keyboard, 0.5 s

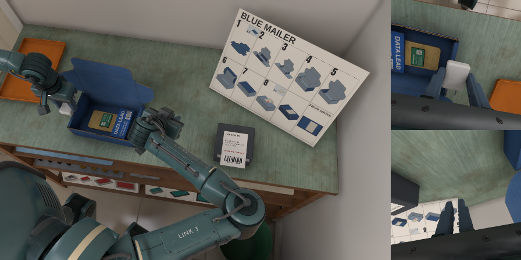R -56 854 413, 31 77 56, -88 1 47, 10. L -400 875 465, 0 100 0, -98 0 22, 39. Base. Camera 984, 1 92 40, 100 -1 0

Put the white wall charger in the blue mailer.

L> d57 f43 w1 x4
